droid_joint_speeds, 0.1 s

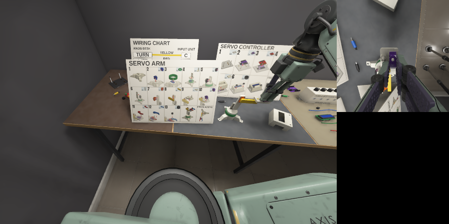R joints 85 109 -72 81 -72 109 93, 627 -351 185, 1 0 -100, -100 1 -1, 11. Torso joints 573. Base. Camera 234 8 480, 66 7 -75, 10 -99 0

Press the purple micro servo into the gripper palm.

[-0.02, -0.03, -0.04, -0.01, 0.01, 0.01, 0.04, 1.00, 0.000, 0.000, 0.000, 0.00]
